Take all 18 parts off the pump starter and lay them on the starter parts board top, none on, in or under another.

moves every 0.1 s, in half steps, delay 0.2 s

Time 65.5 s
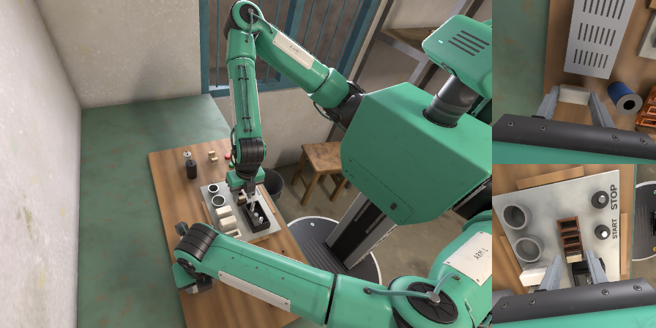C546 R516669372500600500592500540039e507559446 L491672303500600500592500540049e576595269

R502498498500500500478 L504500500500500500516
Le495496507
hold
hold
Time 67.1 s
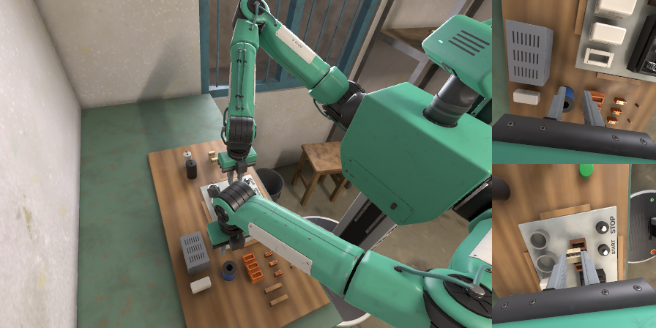C546 R508661385500600499592500540023e513559463 L509661326500600500592500540028e579583267

R451528575 L571498581
R456536569 L564498572
R467530555 L554500559
R482516534 L538500541
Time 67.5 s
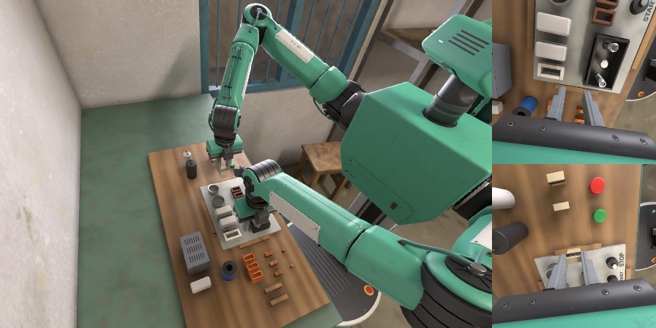C546 R497665401501600499592500540023e518568481 L524661343500600500592501540028e578578271

R492504517 L522498523
L511498507
hold
hold
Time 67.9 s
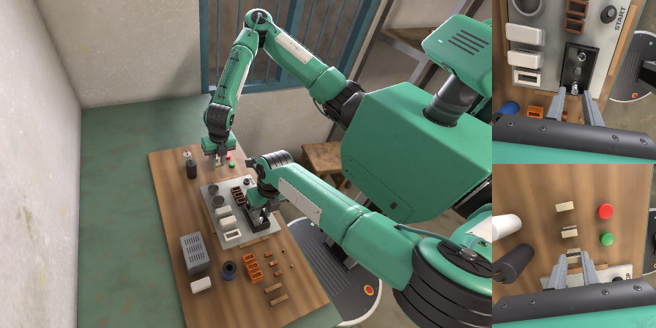C546 R493669408500600500592500540023e521573487 L531661351500600500592500540028e576577275

hold
R504508498 L502510498
R506514499 L502522498
R504512498 L502522498
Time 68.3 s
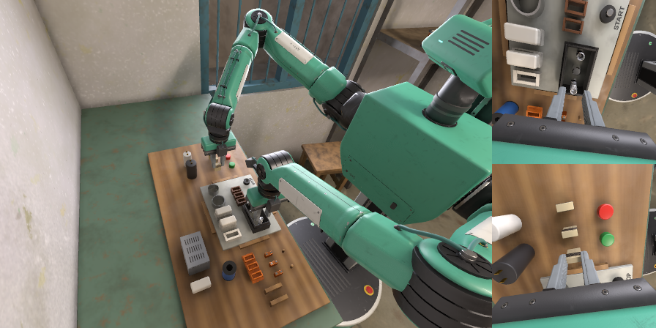C546 R493669408500600500592500540023e521573487 L531662351500600500592500540028e576577275

R502506498 L502514498
R502502500
L504500498
hold
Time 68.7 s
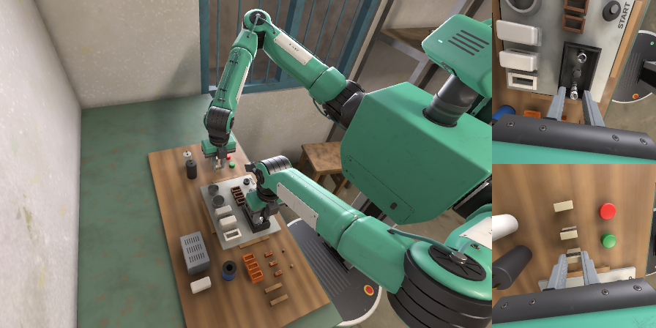C546 R494672408500600500592500540023e520573486 L531666351500600500592500540028e575579275

R504500500500500500516 L502498498500500500481
hold
hold
hold
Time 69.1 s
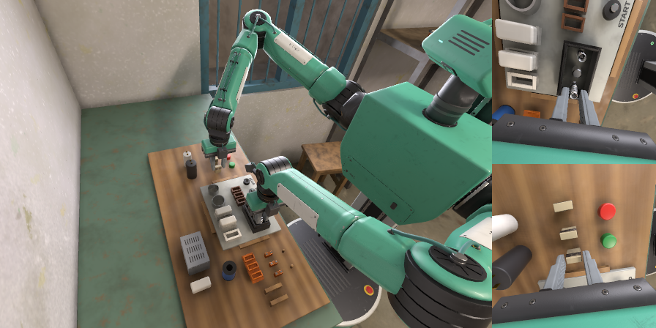C546 R494672408500600500592500540038e520573486 L531666351500600500592500540013e575579275

R502496498502500500525 L502496500
R502488500 L502484500500500500496
R504478498 L504468500
R507466493 L504452500
